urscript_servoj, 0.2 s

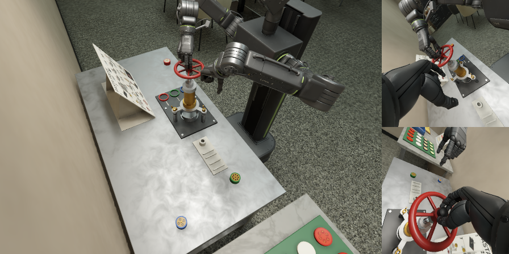R joints 135 35 -106 106 118 -53 15, 455 -17 346, 1 3 -100, 58 81 3, 18, tips 12 23 104, 20 53 105, 5 54 105, -9 36 47, -18 35 42. L joints 133 50 -106 90 144 -81 -46, 457 169 375, 1 0 -100, -3 100 0, 40, tips 12 -3 104, 12 -75 105, 5 -37 62, -9 -34 55, -18 -33 50. Torso joints 592. Base. Camera 816 653 916, -29 -53 -80, -88 48 0
servoj([2.3564, 0.6165, -1.8542, 1.8547, 2.0672, -0.9333, 0.2582]) # right
rq_move(198) # right
set_thumb([0.012, 0.023, 0.104]) # right
set_index([0.020, 0.053, 0.105]) # right
set_middle([0.005, 0.054, 0.105]) # right
set_ring([-0.009, 0.036, 0.047]) # right
set_little([-0.018, 0.035, 0.042]) # right
servoj([2.3180, 0.8642, -1.8531, 1.5745, 2.5077, -1.4082, -0.7952]) # left
rq_move(128) # left
set_thumb([0.012, -0.003, 0.104]) # left
set_index([0.012, -0.075, 0.105]) # left
set_middle([0.005, -0.037, 0.062]) # left
set_ring([-0.009, -0.034, 0.055]) # left
set_little([-0.018, -0.033, 0.050]) # left
set_torso([0.592])
set_base([0.000, 0.000, 0.0000])

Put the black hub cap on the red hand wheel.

servoj([2.3558, 0.6160, -1.8558, 1.8569, 2.0659, -0.9331, 0.2589]) # right
rq_move(190) # right
set_thumb([0.012, 0.022, 0.104]) # right
set_index([0.020, 0.055, 0.105]) # right
set_middle([0.005, 0.055, 0.105]) # right
set_ring([-0.009, 0.035, 0.047]) # right
rq_move(130) # left
set_thumb([0.012, -0.004, 0.104]) # left
set_middle([0.005, -0.037, 0.063]) # left
